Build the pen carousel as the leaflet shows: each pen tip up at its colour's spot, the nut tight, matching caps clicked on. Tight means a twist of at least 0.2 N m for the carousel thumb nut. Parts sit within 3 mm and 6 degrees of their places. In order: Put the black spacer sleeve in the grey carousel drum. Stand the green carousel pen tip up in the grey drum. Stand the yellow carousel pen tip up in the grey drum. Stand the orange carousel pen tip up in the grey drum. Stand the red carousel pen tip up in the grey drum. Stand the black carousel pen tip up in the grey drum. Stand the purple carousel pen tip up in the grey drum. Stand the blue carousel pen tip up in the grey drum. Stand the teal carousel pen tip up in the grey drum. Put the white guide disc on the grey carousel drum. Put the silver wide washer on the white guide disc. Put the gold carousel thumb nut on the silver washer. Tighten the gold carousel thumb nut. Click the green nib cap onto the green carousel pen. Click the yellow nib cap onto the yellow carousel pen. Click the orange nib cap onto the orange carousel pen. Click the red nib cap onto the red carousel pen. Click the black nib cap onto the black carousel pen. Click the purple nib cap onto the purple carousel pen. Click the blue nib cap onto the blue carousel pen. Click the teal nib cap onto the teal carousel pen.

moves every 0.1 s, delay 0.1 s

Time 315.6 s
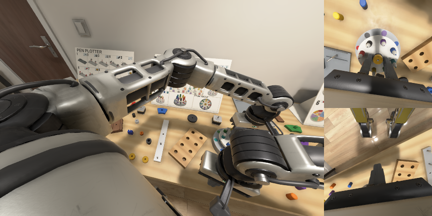C545 R539599267500600500410500543000e603523242 L581605308500600500400500497033e512533320 E540545

L500500500500446500500
L500500500500446499500
L500500500500447499500
L500500500500447500500
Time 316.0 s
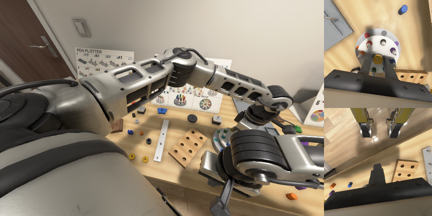C545 R539599267500600500410500543000e603523242 L581605308500600500425500434033e512533320 E540545

L500500500500446500500
L500500500500446500500
L500500500500446500500e502494499
L500500500500447500500
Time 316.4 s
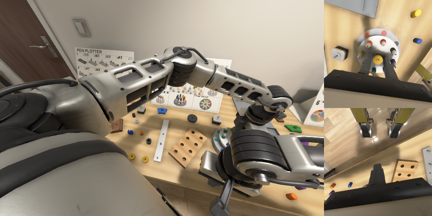C545 R539599267500600500410500543000e603523241 L581605308500600500504500400033e512531320 E540545

L500499500500447500500
L500500500500446500500
L500500500500446500500
L500500500500447500500
